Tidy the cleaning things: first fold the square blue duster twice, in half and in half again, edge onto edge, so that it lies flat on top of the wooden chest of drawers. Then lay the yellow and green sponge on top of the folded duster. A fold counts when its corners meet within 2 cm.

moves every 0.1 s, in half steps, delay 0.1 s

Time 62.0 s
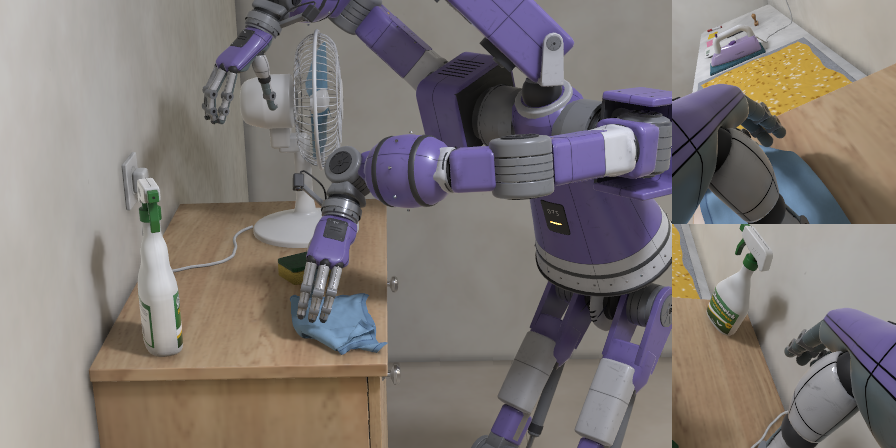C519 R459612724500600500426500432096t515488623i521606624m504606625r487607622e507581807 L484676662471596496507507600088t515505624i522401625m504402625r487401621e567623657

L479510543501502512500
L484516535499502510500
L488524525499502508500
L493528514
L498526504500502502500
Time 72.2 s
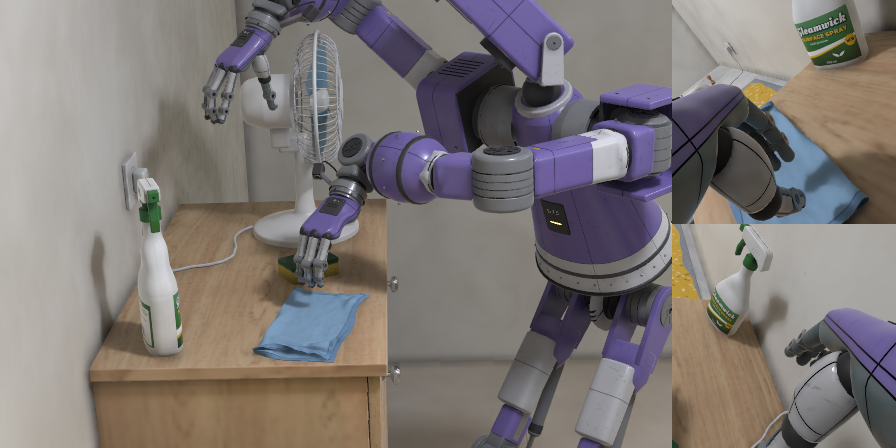C519 R459612724500600500426500432096t515488623i521606624m504606625r487607622e507581807 L485675686482597487543520588026t515474625i521433625m504433626r488432621e561630664

hold
hold
L499498488t500501499i500498500m500498499r500498500
L498498472502498498500
L496496448504496496500m500498500
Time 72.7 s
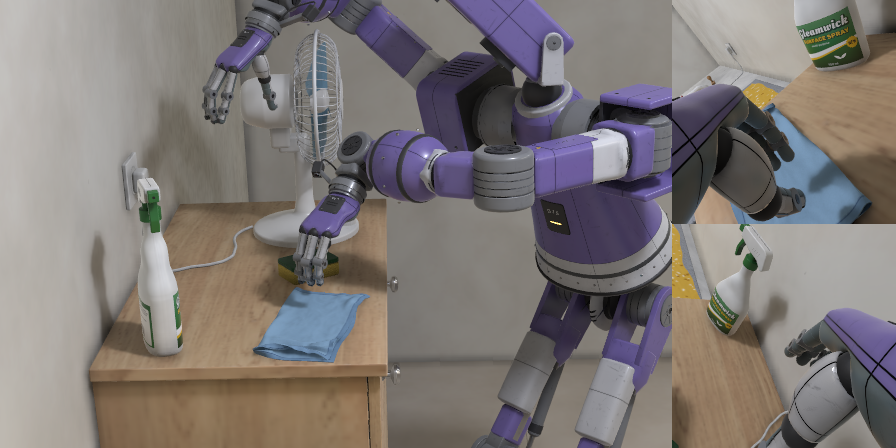C519 R459612724500600500426500432096t515488623i521606624m504606625r487607622e507581807 L485674684482597487543520588027t515474624i521432625m504432625r488431621e562629664

L493496427506494496500t500501500
L492494411508494495500
L492494407508494495500
L493494405508492495500e520490477
L491494405508492495500
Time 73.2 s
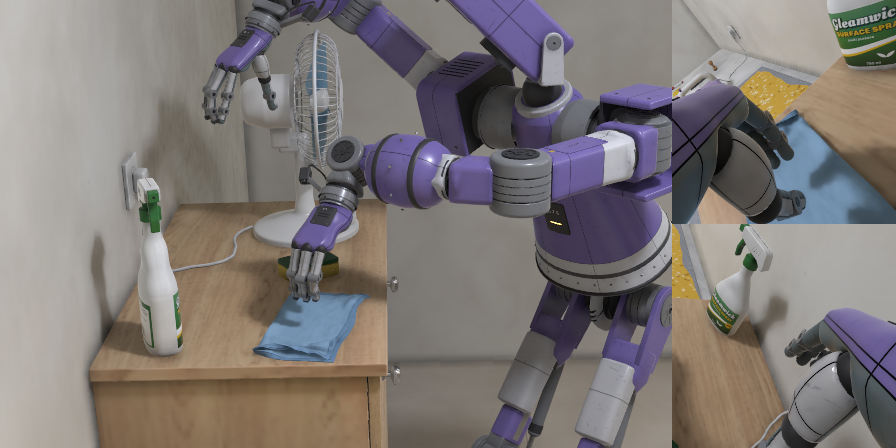C519 R459612723500600500426500432096t515488623i521606624m504606625r487607622e507581807 L483673664487599493539512591030t515476624i521431625m504431625r488430621e567629657

L492492411508494495500
L494494417506494494500
L494496441504496496500
L497498464502498498500
L497498484500498500500
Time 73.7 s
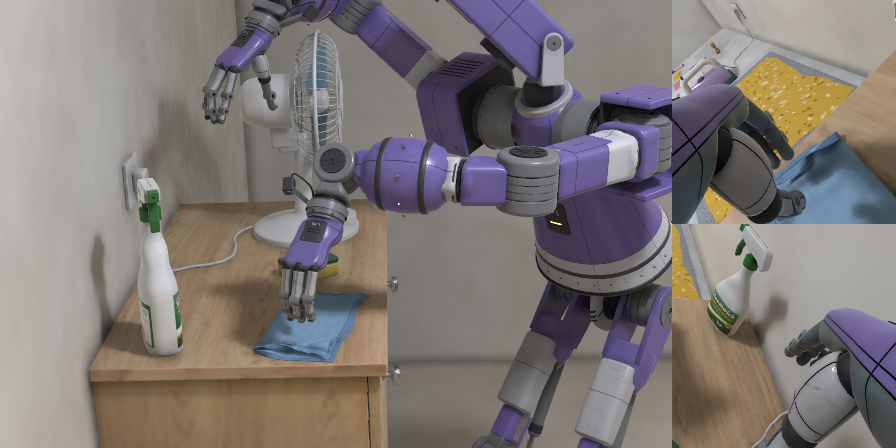C519 R459612723500600500426500432096t515488623i521606624m504606625r487607622e507581807 L482672644492600499535504594030t515476624i521431625m504431625r488430621e569628654

hold
L500500500
hold
Lt500499500i500501500m500501500r500501500
L498506496500496498500t501496500
L497514490500492494500t500499500
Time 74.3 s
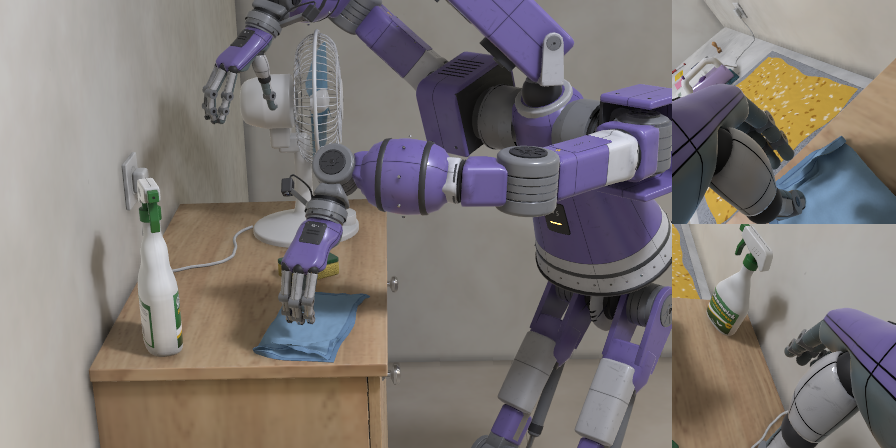C519 R459612723500600500426500432096t515488623i521606624m504606625r487607622e507581807 L481672642492600498534504594029t515475624i521431625m504431625r488431621e569628654

L493528483499486488500
L491538479499482486500
L495542484499484490500t500501500
L497540488498490494500
L498532494498496496500
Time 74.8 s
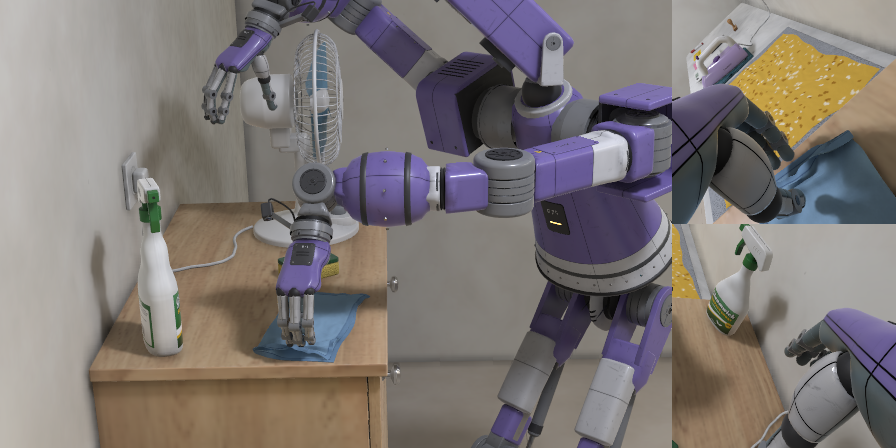C519 R459612724500600500426500432096t515488623i521606624m504606625r487607622e507581807 L480680638502600498522502598028t515475624i521432625m504431625r488431621e562631663

L500524500t500498500i500502500m500503500r500502500
L500514502t500496500i500504500m500505500r500504500
L500506502t500496500m500505500
L502506504t501496500i500504500m500505500r500504500
L502506504t501496500i500504500m500505500r500504500
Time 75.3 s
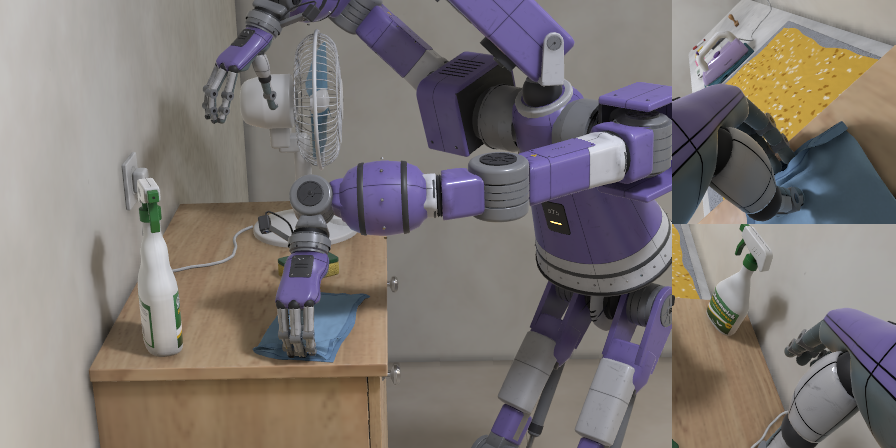C519 R459612724500600500426500432096t515488623i521606624m504606625r487607622e507581807 L480684638503600497521502598021t514472624i521435625m504436625r488435621e560634666

L502506504t501496500i500504500m500505500r500504500
L502504504i500504500m500505500r500504500
L502504504t500497500i500504500m500505500r500504500
L502504504t500497500i500504500m500506500r500504500
L502504506t500497500i500505500m500506499r500504500
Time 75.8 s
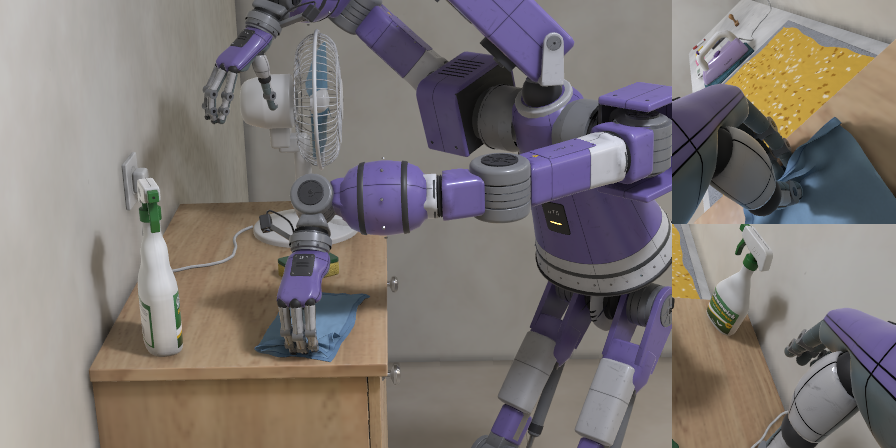C519 R459612724500600500426500432096t515488623i521606624m504606625r487607622e507581807 L481684640503600497521502598009t515467624i521441625m504444626r488441621e560634665

L502504506t500497500i500505500m500506499r500504500
L502504506t500497501i500505500m500505500r500504500
Lt500497501i500505500m500505500r500504500
Lt500495500i500506499r500504500
Lt500493499i500508498r500504500
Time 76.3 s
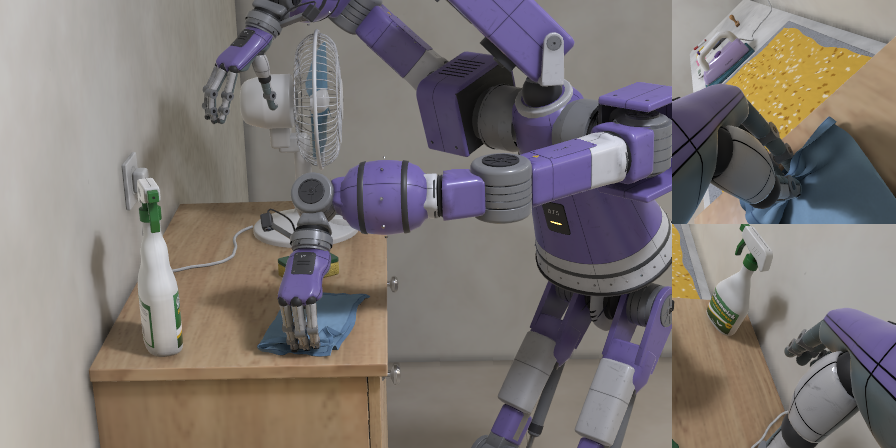C519 R459612724500600500426500432096t515488623i521606624m504606625r487607622e507581807 L481684641503600497521502598001t515464625i521445627m504450626r488447621e561634665

L500506502t501492498i499507498r500505500
L500504504t502482494i499512496m501507497
L502496506t504473489i498517493m501510495
L502486506t504470487i498519492
L501472508e502478496
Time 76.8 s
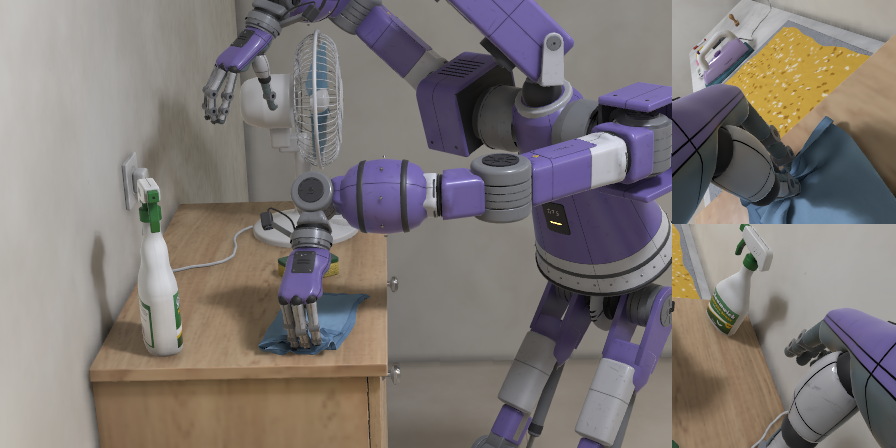C519 R459612723500600500426500432096t515488623i521606624m504606625r487607622e507581807 L481683641504600497521502598000t514462625i521448626m503452626r488453621e561633665

L503464510
L503468510
L502480506
L500490502
hold
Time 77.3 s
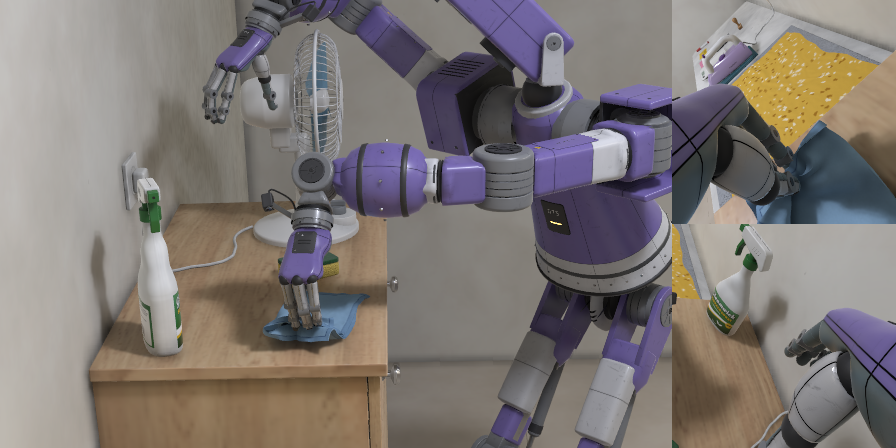C519 R459612723500600500426500432096t515488623i521606624m504606625r487607622e507581807 L482676643503600497521502598000t514461625i521448626m502452626r488453621e561629664

L500500500
hold
L500500502
L502494506
L503484514
L508472527500498502500
L511466539
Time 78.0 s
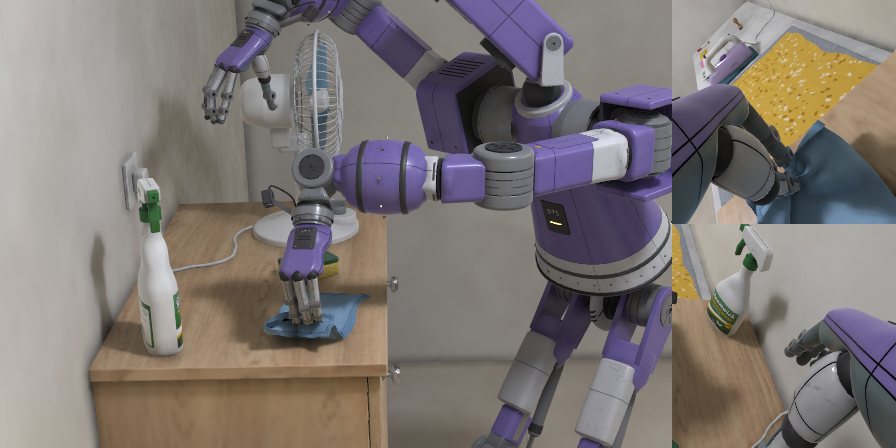C519 R459612723500600500426500432096t515488623i521606624m504606625r487607622e507581807 L482675645503600497521502598000t514461625i521448626m502452626r488453621e561628664

L514466551498500502500
L514472557
L516476561
L516482561500500500500e502474504
L516494563500500502500e500472506
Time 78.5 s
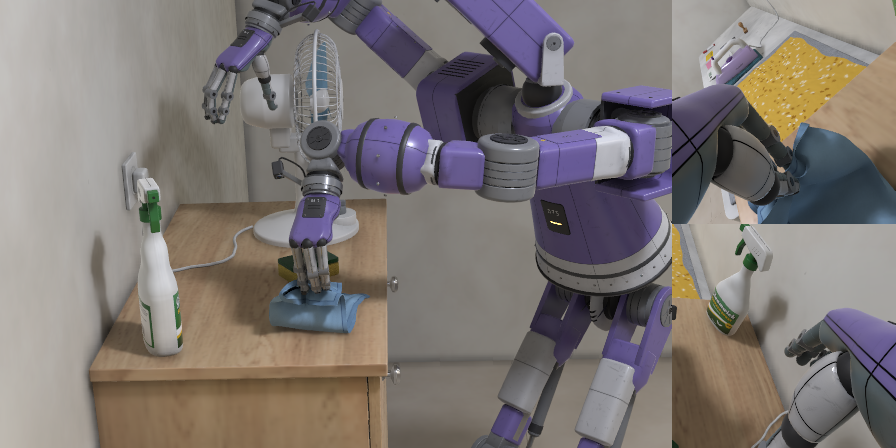C519 R459612723500600500426500432096t515488623i521606624m504606625r487607622e507581807 L486666658502600496521504598000t514461625i521448626m502452626r488453621e562625663

L518504563e493486510
L518512563500500500500e493504510
L516518561e489512513
L514524557500500500500e491510513
L512530551500500502500e491516511
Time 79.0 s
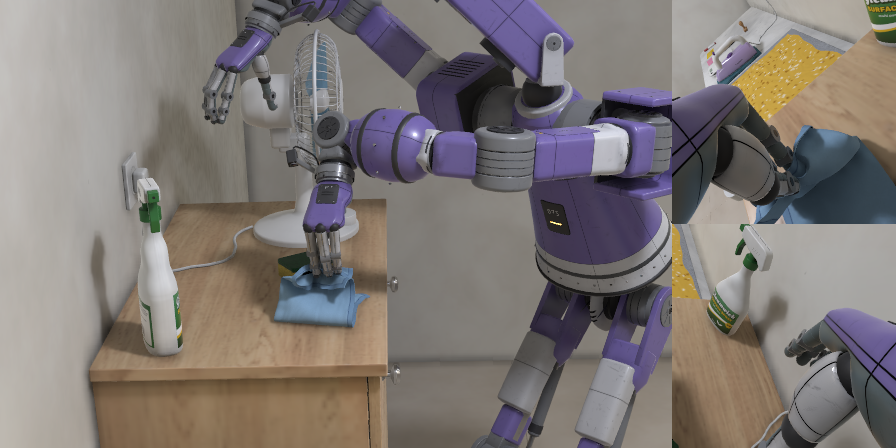C519 R459612723500600500426500432096t515488623i521606624m504606625r487607622e507581807 L490668675500600495521505598000t514461625i521448626m502452626r488453621e561622665

L509536539e491522509
L508542529e491526509
L506540523e493524508
L505540520e495520508
L505534514
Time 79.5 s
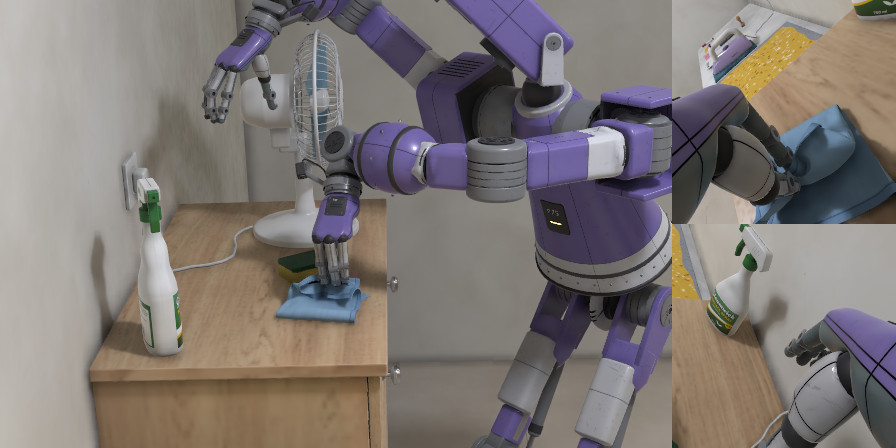C519 R459612723500600500426500432096t515488623i521606624m504606625r487607622e507581807 L492677684499600495521505598000t514461625i521448626m502452626r488453621e559627667

L501518508
L502510504
hold
hold
Lt504473488
Lt503481492i499510495m502503497r499496501
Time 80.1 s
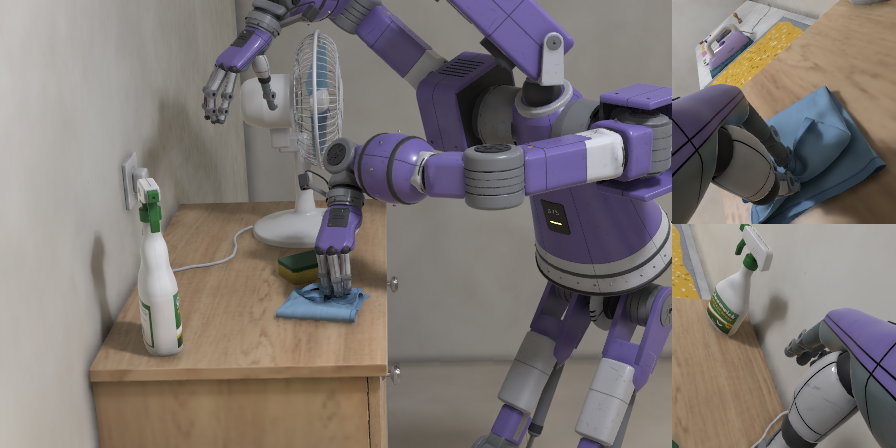C519 R459612724500600500426500432096t515488623i521606624m504606625r487607622e507581807 L493682687499600495521505598000t514461625i521448626m502452626r488453621e559630668

Lt501498497i500493500m501492499r499489501
Lt501509499i499489499m501484499r500485501
Lt500513500i499487499m501484500r501489500
Lr501491499
Lt500505501i500496500m501496500
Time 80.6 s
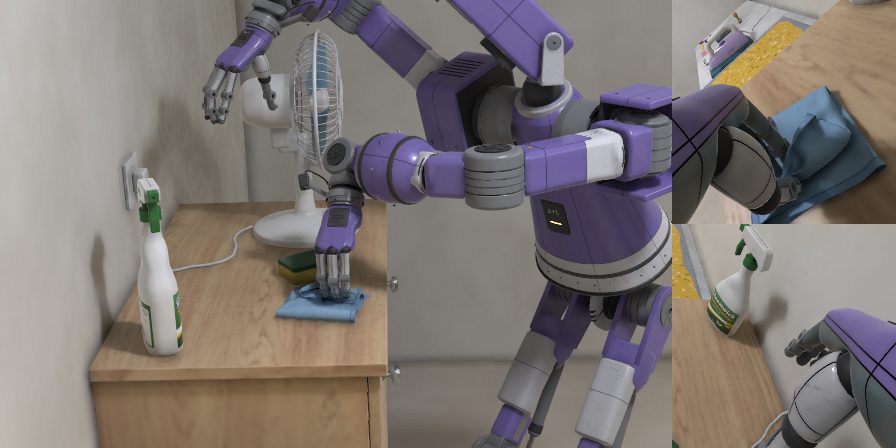C519 R459612724500600500426500432096t515488623i521606624m504606625r487607622e507581807 L493682687499600495521505598014t515467623i521438625m504438625r487439622e559630668

hold
hold
hold
L500500502
L501500510
L505500520
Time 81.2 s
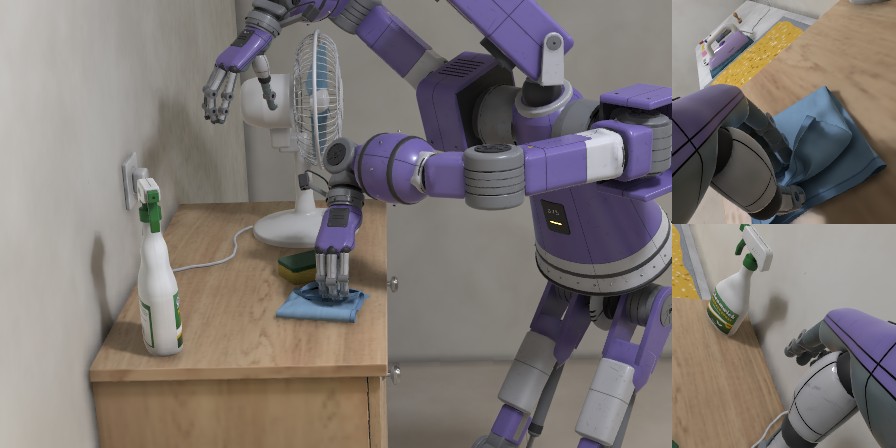C519 R459612723500600500426500432096t515488623i521606624m504606625r487607622e507581807 L493682687499600495521505598023t515472624i521434625m504434625r488434621e559630668

L508500533
L507496539
L508478535
L504462524500502500500t500503500i500497500m500497500r500496500e495470510
L501454508500510500500t500509500i500491500m500491500r500491500e502458498
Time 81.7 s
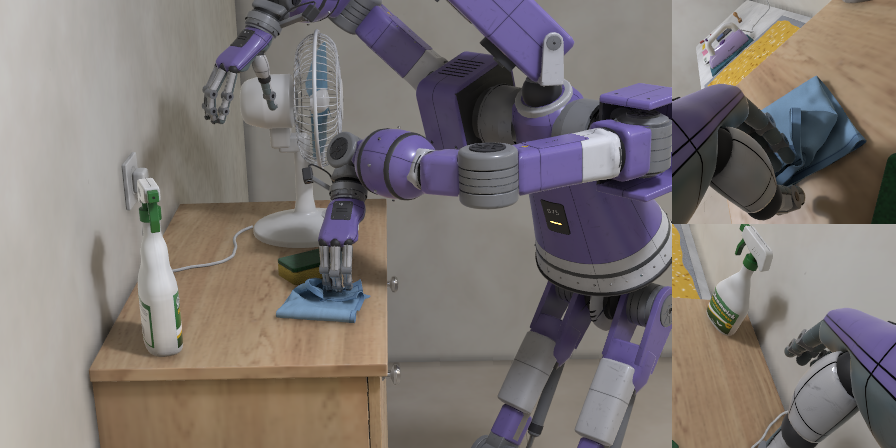C519 R459612723500600500426500432096t515488623i521606624m504606625r487607622e507581807 L495680695499600495521505598023t515472624i521434625m504434625r488434621e557630672

L498456494500518500500t500513500i500487500m500487500r500488500
L495470484500528500500r500490500
L494490477500536498500
L492498473500540498500
L494502476502538498500
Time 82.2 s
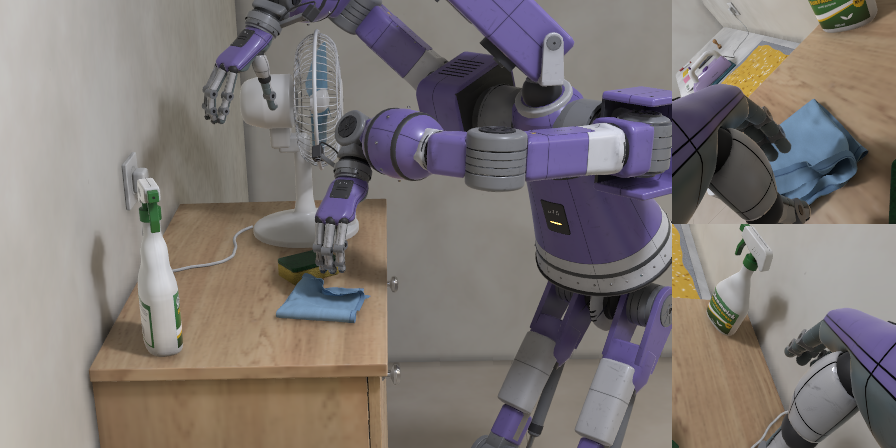C519 R459612724500600500426500432096t515488623i521606624m504606625r487607622e507581807 L494671693499600495540505592048t515485624i521421625m504421625r488421621e560623667

L494502475502538500500
L494502475502540500500e533498458
L494500474500540500500e533494462
L492500473500540500500
L492500475500538500500
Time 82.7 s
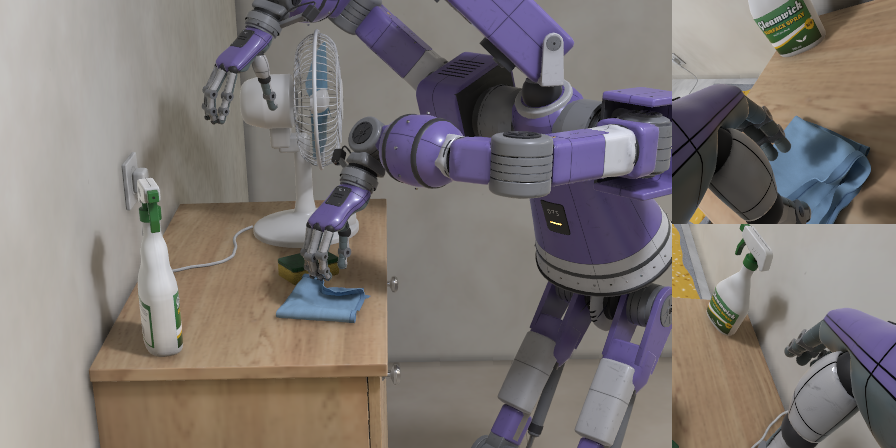C519 R459612723500600500426500432096t515488623i521606624m504606625r487607622e507581807 L492672686498600496570504571049t515485624i521421625m504421625r488421621e568622656

L494502475502540498500
L494500476502540498500
L494500474502540500500
L492500473500540500500
L492500475500538500500e525504480
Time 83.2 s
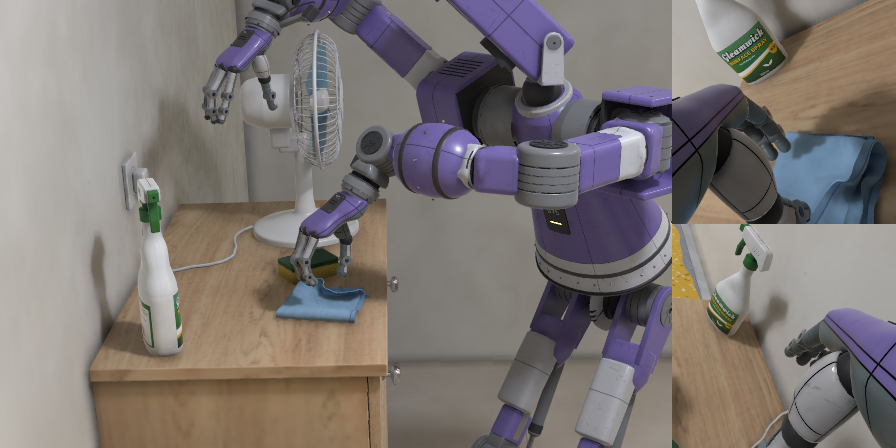C519 R459612723500600500426500432096t515488623i521606624m504606625r487607622e507581807 L490672680498600498591503542049t515485624i521421625m504421625r488421621e577624648

L492502475502538500500e521502483
L494502475502538498500e519510485
L494500475500540498500e515512489
L494502476500540500500e513512491
L494502475500538500500
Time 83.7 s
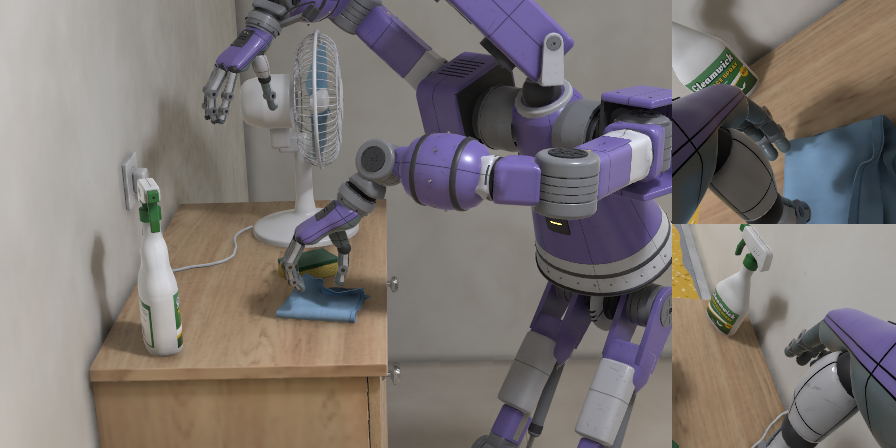C519 R459612723500600500426500432096t515488623i521606624m504606625r487607622e507581807 L488672673499600499600502507049t515485624i521421625m504421625r488421621e582626643

L494508477500534500500
L495522484500524500500
L497534492500516500500
L500540502
L503536512500502500500t500502500i500498500m500498500r500498500
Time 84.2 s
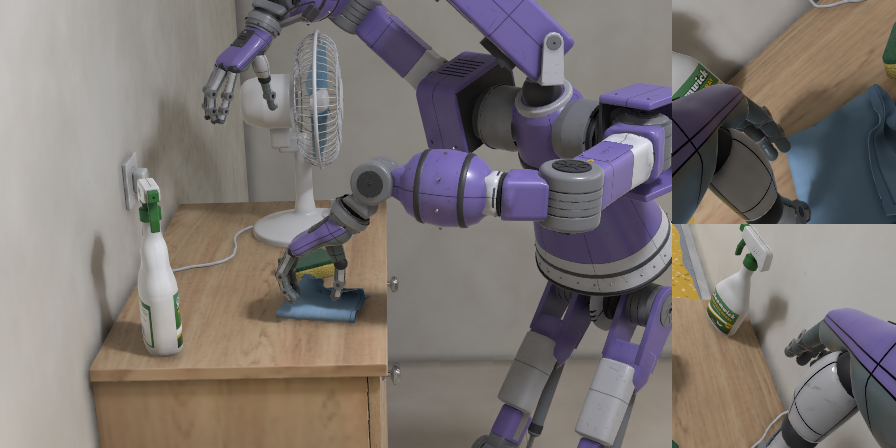C519 R459612723500600500426500432096t515488623i521606624m504606625r487607622e507581807 L487676669498600500598502480049t515485624i521421625m504421625r488421621e583631643

L506526528t500508500i500492500m500492500r500492500
L509514541t500513500i500487500m500487500r500487500
L511506549t500514500i500486500m500486500r500486500
L510502551e494490504
L510500553i500496500
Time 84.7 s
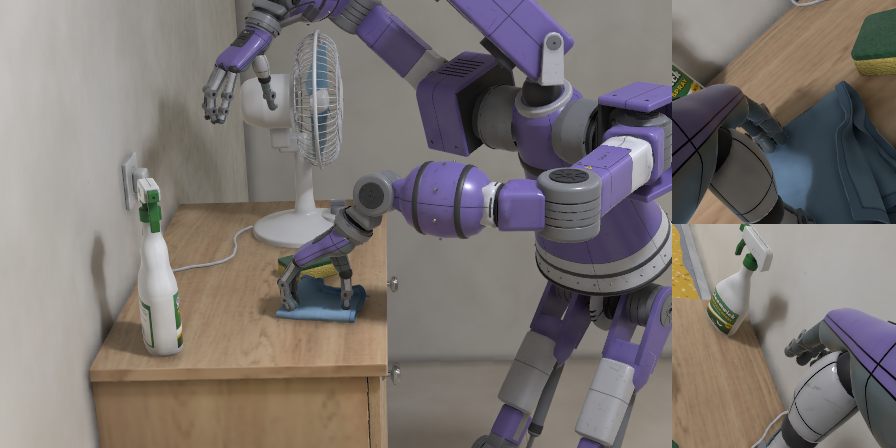C519 R459612724500600500426500432096t515488623i521606624m504606625r487607622e507581807 L489682676498600500598502479073t515497625i521409625m504409625r488408622e582634643

L510500553
L512500553
L512498555
L510496553
L511492549
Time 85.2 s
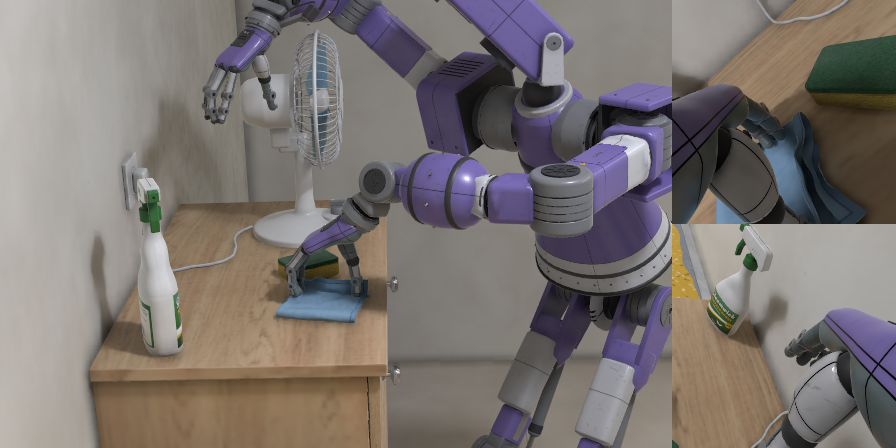C519 R459612723500600500426500432096t515488623i521606624m504606625r487607622e507581807 L492682691498600500598502479082t515502624i521404625m504404625r488404621e580633645

L507474537
L505452520502498500500e496468504
L502434494506492500500
L500426466510486501500
L498430442514480501500
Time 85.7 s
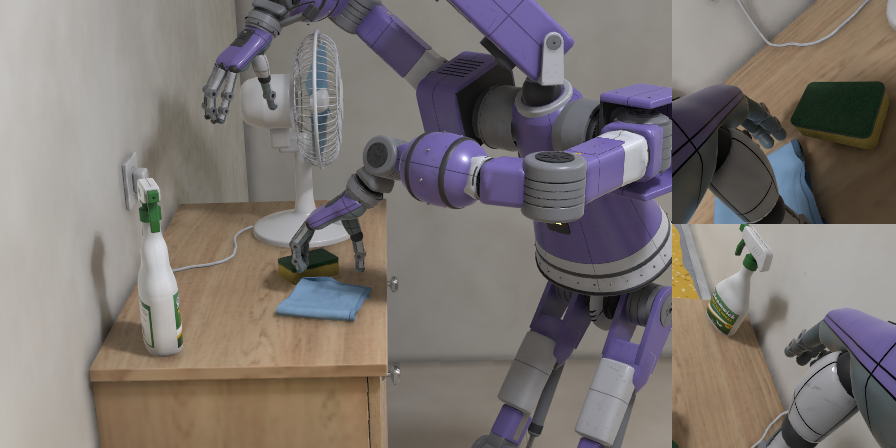C519 R459612724500600500426500432096t515488623i521606624m504606625r487607622e507580807 L493673698498600501598502482082t515502624i521404625m504404625r488404621e578627646

L497440434518476503500
L498454446514478503500
L499470462510486501500
L499486482504494500500
hold
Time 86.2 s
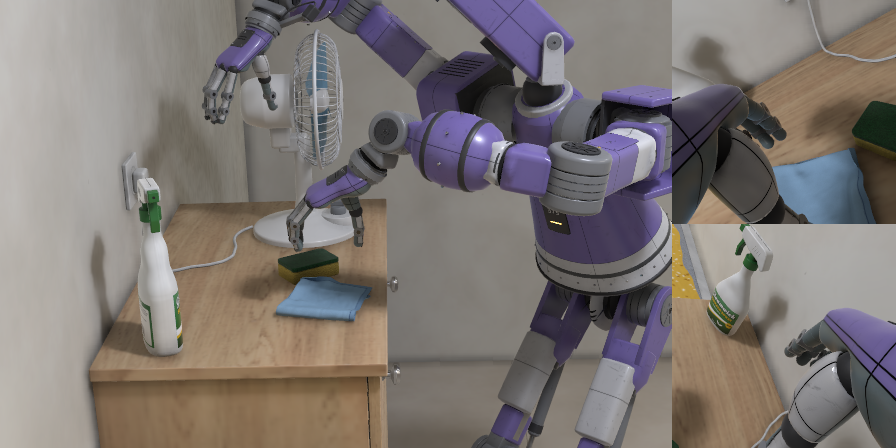C519 R459612723500600500426500432096t515488623i521606624m504606625r487607622e507581807 L493658685495599513600505500082t515502624i521404625m504404625r488404621e585624642

hold
hold
L500506498t500495500i500506500m500506500r500506500
L498510494496504500500t500489500i500512500m500512500r500512500
L495518490492506499500t500488500i500512500m500512500r500512500
L493526485490508499500t500489500i500512500m500512500r500512500
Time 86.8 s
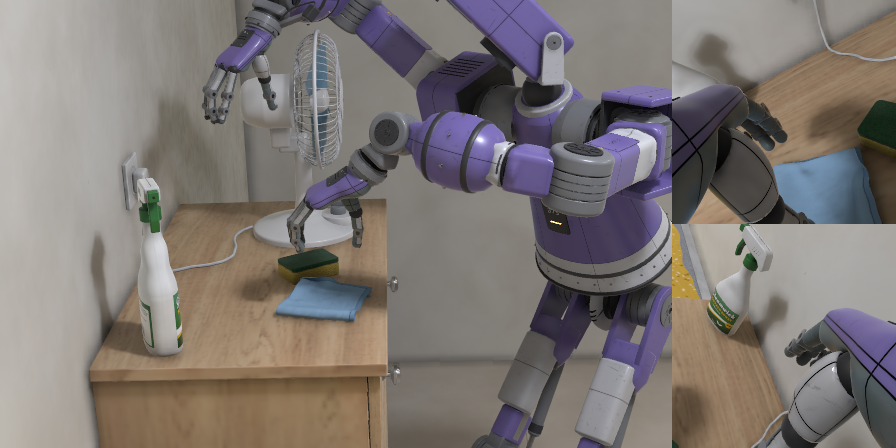C519 R459612723500600500426500432096t515488623i521606624m504606625r487607622e507581807 L493659683495599512600505500072t515497625i521410625m504410625r488410621e585624641

L491530483490510499500t500491500i500505500m500505500r500505500e496506502
L491530481488510501500t500497500i500505500m500505500r500505500e496504502
L491530481488510501500t500497500
L493530481488510499500t500499500i500502500m500501500
L493532481488510499500t500490499i500506500m500503500
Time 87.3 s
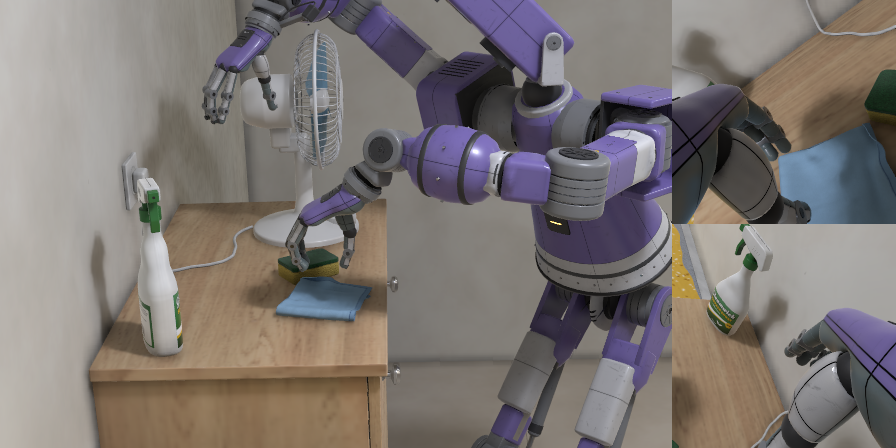C519 R459612724500600500426500432096t515488623i521606624m504606625r487607622e507581807 L491667678496600503599505491049t515486625i521422625m504422625r488422621e584626642

L491532481488510499500t500499500i500501500m499500500
L491532483488510499500t500491499i500505500m500504500
L493530483488508501500t500503500i500498500m499500500
L495532486492506501500i500498500
L497534490496504500500m500498500
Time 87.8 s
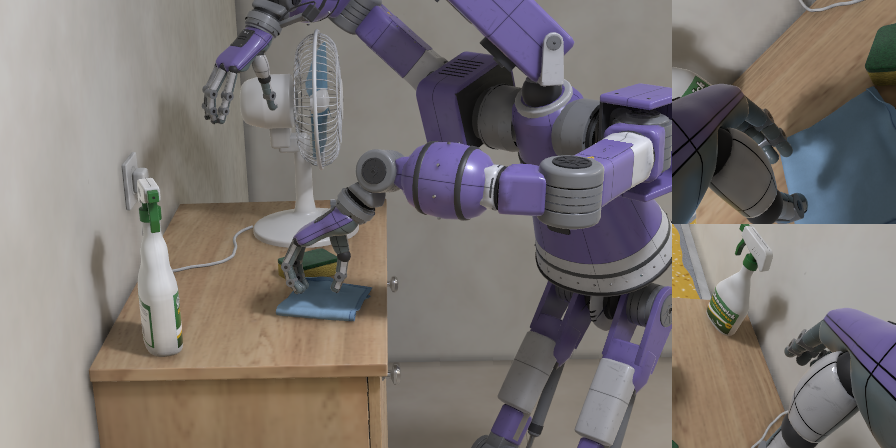C519 R459612724500600500426500432096t515488623i521606624m504606625r487607622e507581807 L488675673496600492598503481038t515478624i521427625m504425625r488422621e583629643

L498530494496504500500
L498524496498502500500
L499516490
L497508484
L496502478
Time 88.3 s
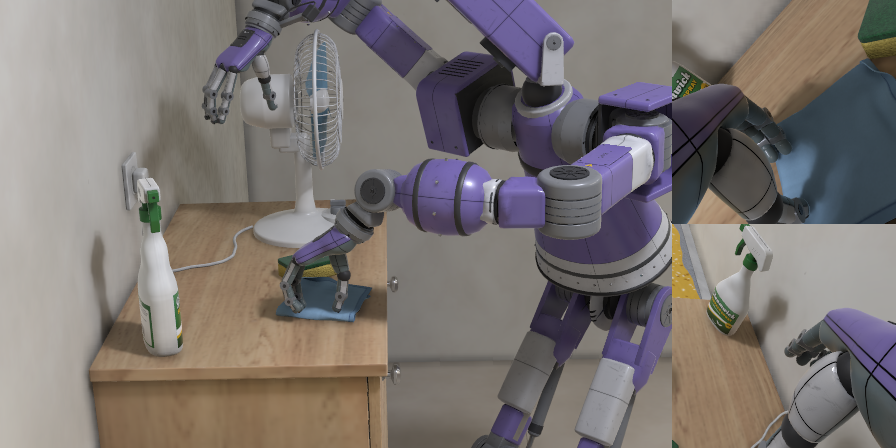C519 R459612724500600500426500432096t515488623i521606624m504606625r487607622e507581807 L488682671496599490598502479044t515483624i521424625m504423625r488422621e583633643

L494498476e502494498
L495494480
L497486486
L499470492
L498458496
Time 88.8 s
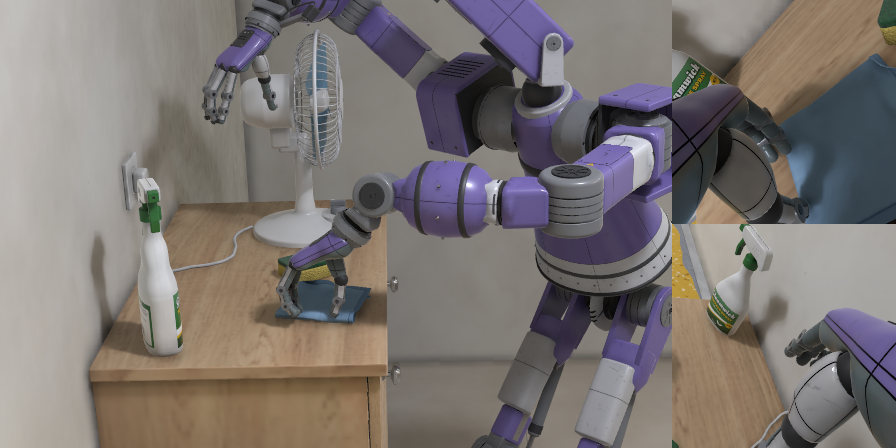C519 R459612724500600500426500432096t515488623i521606624m504606625r487607622e507581807 L487681666496599490598502479045t515483624i521424625m504423625r488422621e583632642

L500460500
L500472502
L500486500
hold
hold
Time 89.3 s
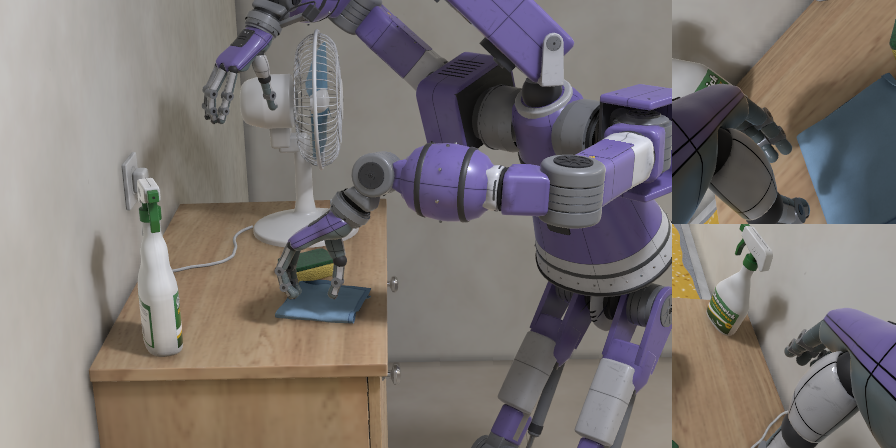C519 R459612724500600500426500432096t515488623i521606624m504606625r487607622e507581807 L487673665496599490598502479045t515483624i521424625m504423625r488422621e583629642

hold
L505502510502502502500
L510502523504504504500
L517504537506508506500
L522508554509512511500e521510487
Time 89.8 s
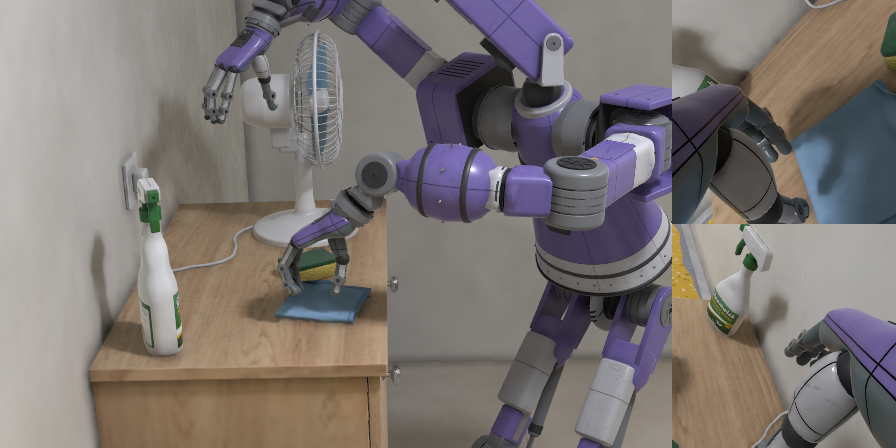C519 R459612723500600500426500432096t515488623i521606624m504606625r487607622e507581807 L488673669493599492597505477045t515483624i521424625m504423625r488422621e584629642

L528510562511514513500
L529508566511516513500
L529508566511516511500
L529508566511516511500
L530510564511516513500
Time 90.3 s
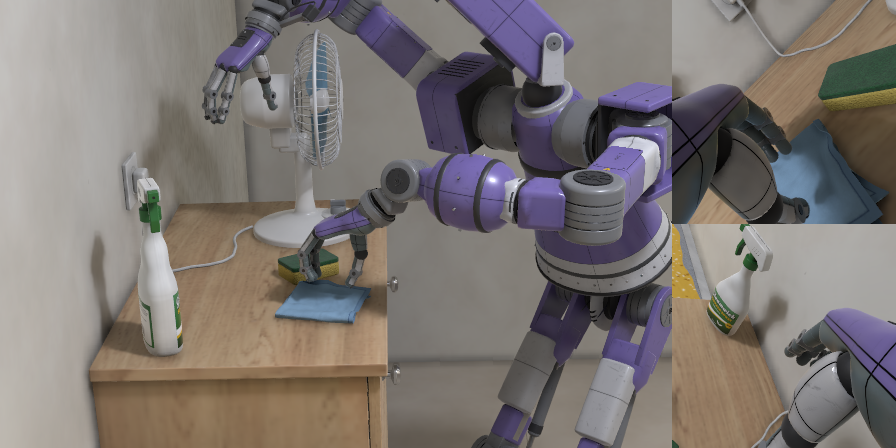C519 R459612723500600500426500432096t515488623i521606624m504606625r487607622e507581807 L495675686482598503592518465045t515483624i521424625m504423625r488422621e590634639

L526512558511514511500
L519518543507510509500
L512522529506506504500
L507524517504504502500e504514500
L502524504e502508500
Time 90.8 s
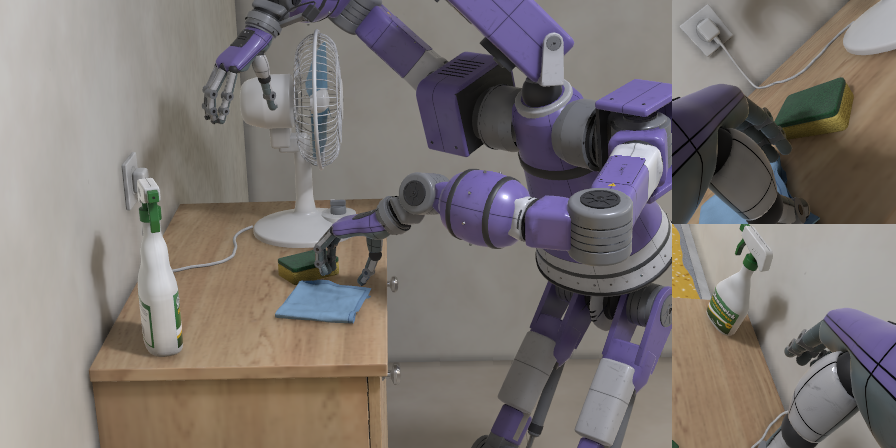C519 R459612724500600500426500432096t515488623i521606624m504606625r487607622e507581807 L500679698475596512587527458045t515483624i521423625m504423625r488422621e593641638

L502518498
L504510496
L506504496
L508502495
L508496495t500502501
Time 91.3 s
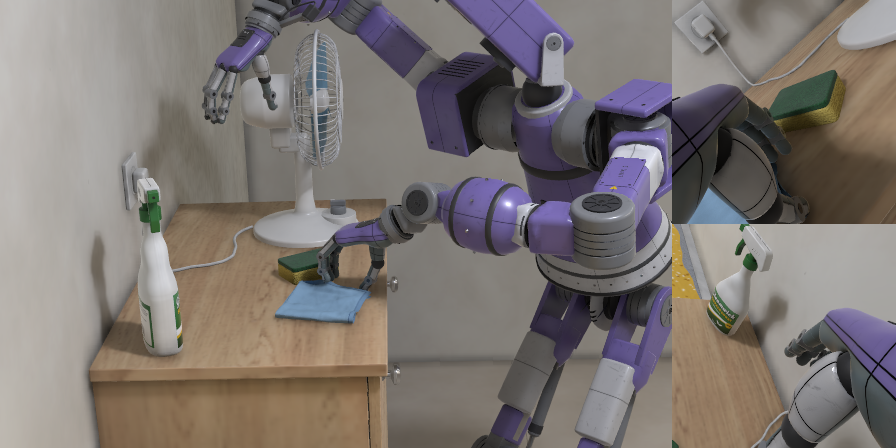C519 R459612724500600500426500432096t515488623i521606624m504606625r487607622e507581807 L501682698475596512586528458043t515481624i521424625m504423625r488422621e594643637

L504488496t500503501
L500472500
L496458502498500496500t500503500i500497500m500498500r500498500
L489452507495500490500t500508500i500492500m500492500r500492500
L481452515491500481500t500510500i500490500m500490500r500490500
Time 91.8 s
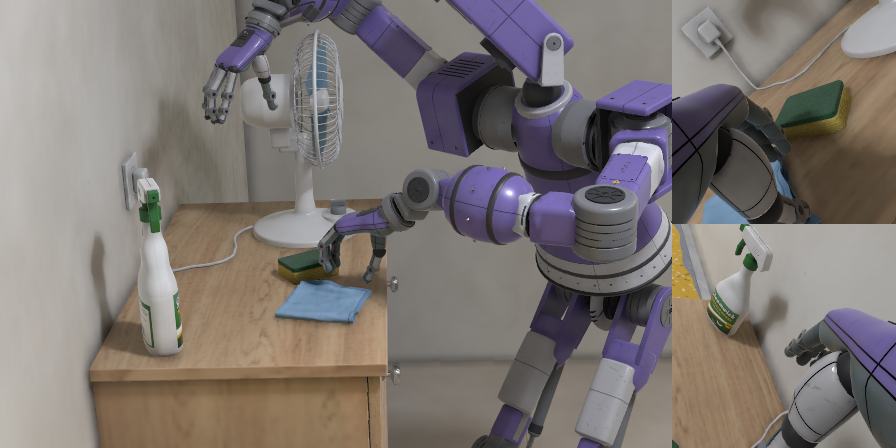C519 R459612723500600500426500432096t515488623i521606624m504606625r487607622e507581807 L502676697477597511587526458048t515485625i521422625m504422625r488421621e595640637

L475456520488500475500
L473462520486500473500
L479474517489500479500
L487484511493500487500
L496492506496500494500
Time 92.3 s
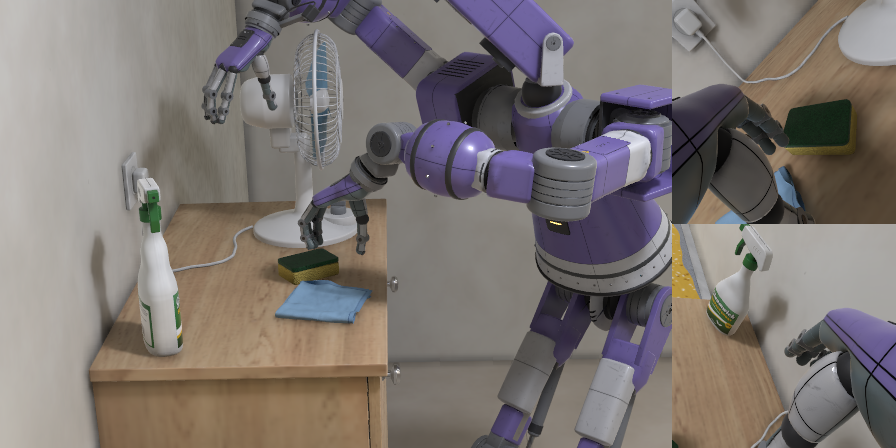C519 R459612724500600500426500432096t515488623i521606624m504606625r487607622e507581807 L496666701497600502590504456066t515494625i521413625m504413625r488412621e580627645

hold
hold
hold
L502504498500500502500t500496500i500505500m500506500r500506500
L504510496502500506500t500491500i500510500m500511500r500510500
L511518493505500510500t500490500i500505500m500505500r500505500e527512480
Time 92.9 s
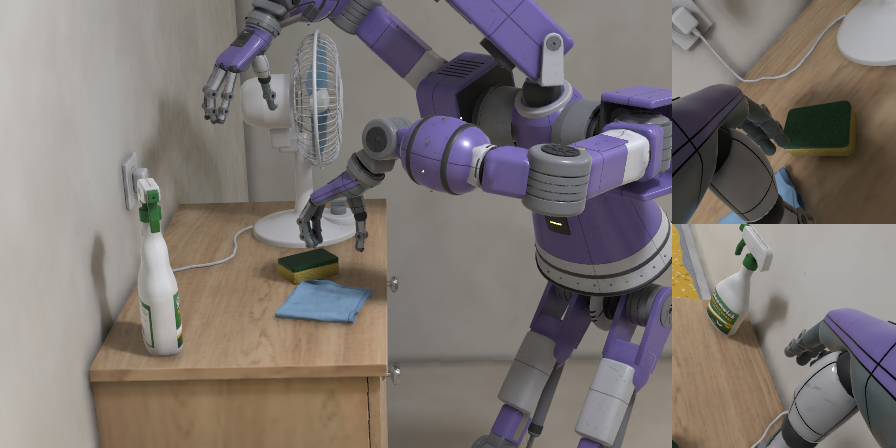C519 R459612724500600500426500432096t515488623i521606624m504606625r487607622e507581807 L496666702497600501590503456062t515492625i521416625m504416625r488415621e578625646

L515524489509500515500t500497500i500505500m500505500r500505500e536524474
L517528489511500519500t500497500
L517532489509500519500t500499500i500502500m500501500
L517532489509500519500t500490498i500506499m500503499
L515532491509500517500t500500499i500501500m500501500
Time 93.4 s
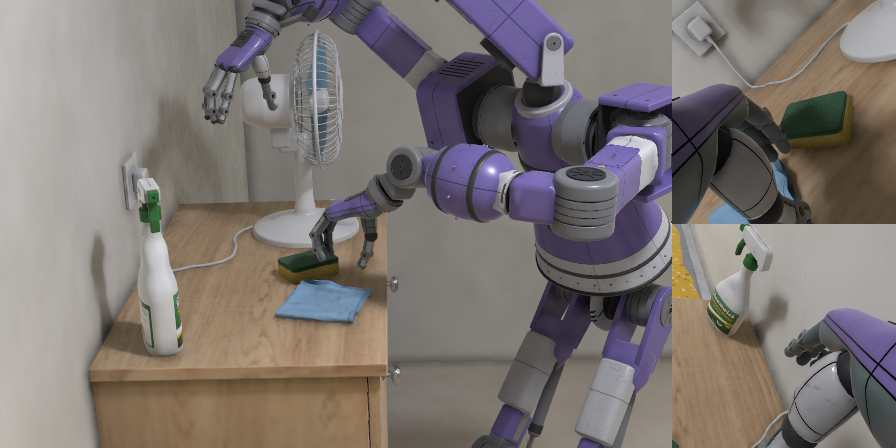C519 R459612723500600500426500432096t515488623i521606624m504606625r487607622e507581807 L500673699483598508588519457047t515485625i521423625m504422625r488422622e587633640

L513534493507500513500t500500499
L506530496504500506500t500503501
L502528498
L500522498
L500516496
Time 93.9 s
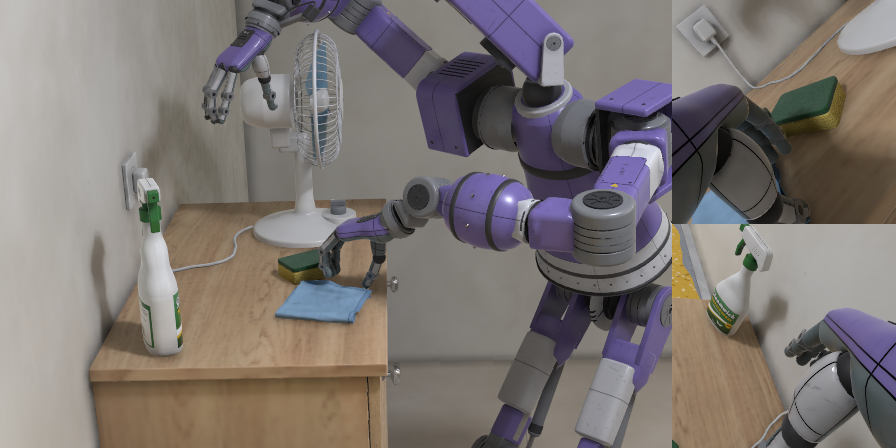C519 R459612724500600500426500432096t515488623i521606624m504606625r487607622e507581807 L502681698475596512586528458045t515483625i521424625m504423625r488422622e594641637

L498508494
L499504492
L497502492
L496496494t499502500
L498484496
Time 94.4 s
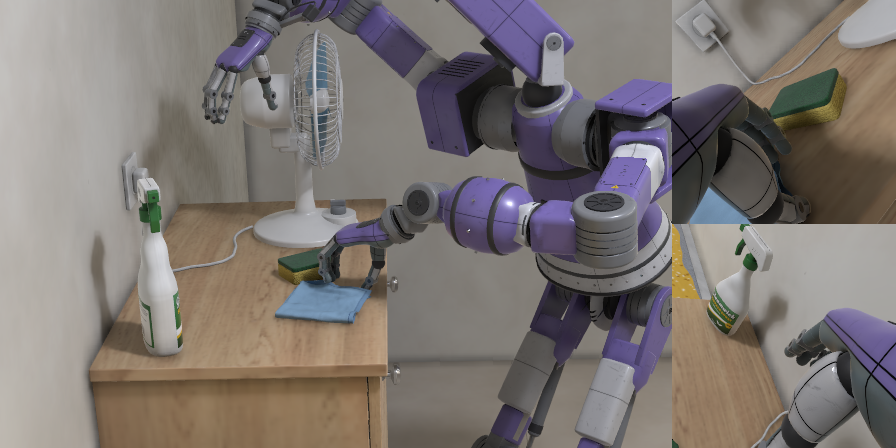C519 R459612724500600500426500432096t515488623i521606624m504606625r487607622e507581807 L501682697475596512586527458043t516482625i521424625m504423625r488422622e595642637

L500468498
L500456500498500496500t499503500i500497500m500498500r500498500e490458499
L500452500493500487500t500508500i500492500m500492500r500492500e482446503
L498452500489500481500t500510500i500490500m500490500r500490500
L498456502488500475500m500492500
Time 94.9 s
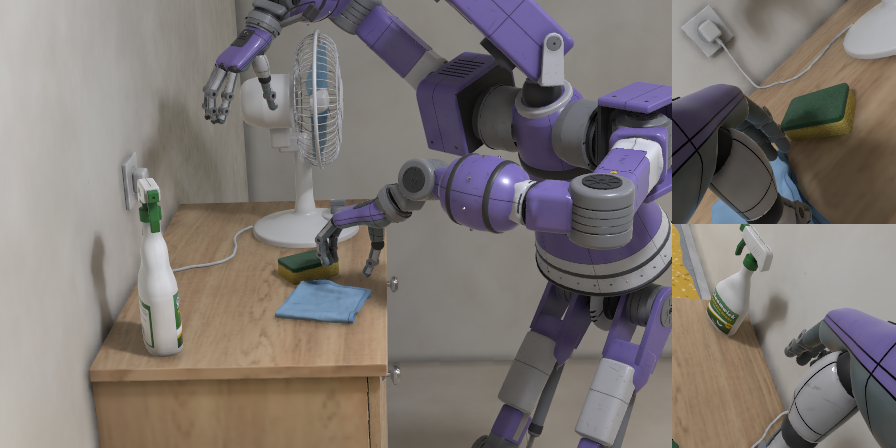C519 R459612723500600500426500432096t515488623i521606624m504606625r487607622e507581807 L501672696481598509588521457054t515488625i521418626m504419625r488418622e593635637

L500466502488500473500
L500472500489500479500
L500482500493500487500
hold
L500498500500500498500
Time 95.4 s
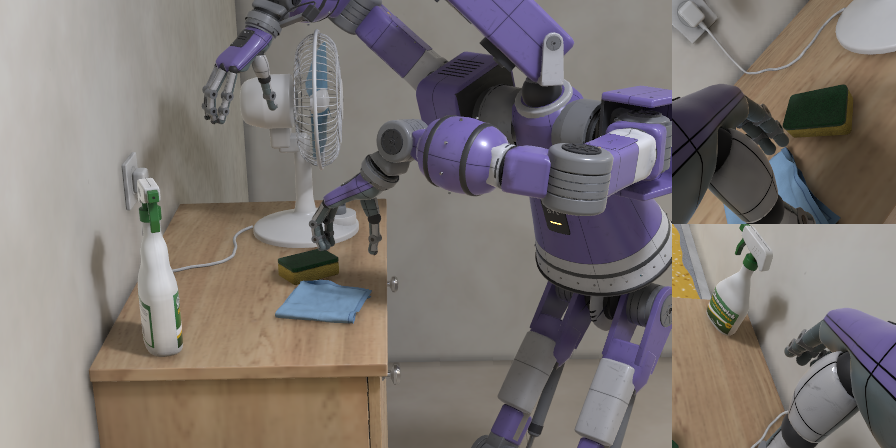C519 R459612723500600500426500432096t515488623i521606624m504606625r487607622e507581807 L502665696498600500590502456066t515494625i521413625m504413625r488412622e585624641

hold
hold
L495504490498498500500t500498500i500502500m500503500r500503500
L488510477498494502500t500492500i500508500m500508500r500508500
L477518458496488502500t500498500i500501500m500501500r500506500
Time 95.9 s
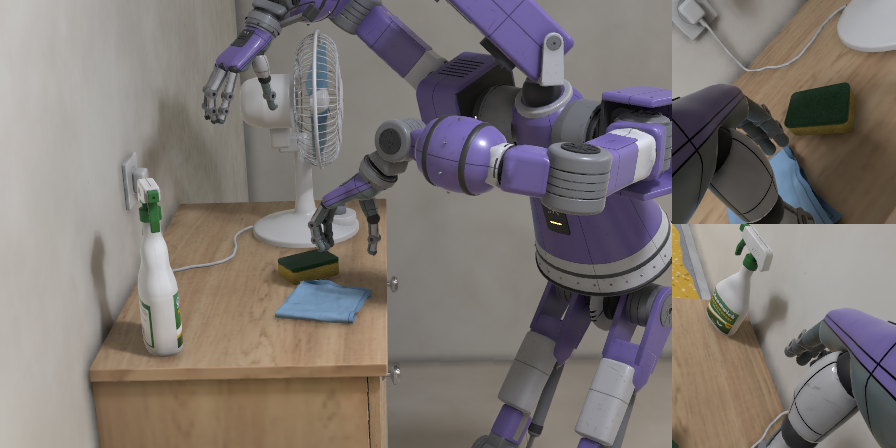C519 R459612724500600500426500432096t515488623i521606624m504606625r487607622e507581807 L501665695499600500590501457064t515493625i521414625m504414625r488414622e585624642

L468526440494484502500t500490500i500505500m500502500r500505500
L463530429492482503500t500498500i500503500m500504500r500503500e496506502
L461532427492480503500t500497500i500505500m500505500r500504500e500506500
L463532429492482503500t500498500i500504500m500505500e494510504
L466534437494484504500t500491499i500505500m500501500e494514504
